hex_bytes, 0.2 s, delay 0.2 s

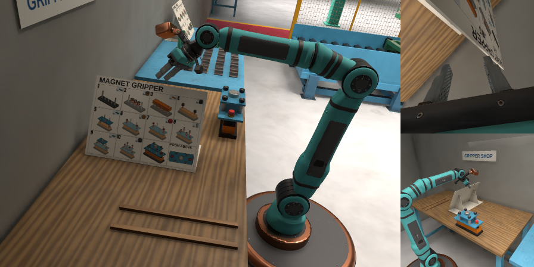R -89 459 1147, -67 75 -2, -44 -41 -80, 50. Base. Camera 745, 6 52 85, 99 -11 0

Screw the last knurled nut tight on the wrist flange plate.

7C28658586EA7F47438AE800800800
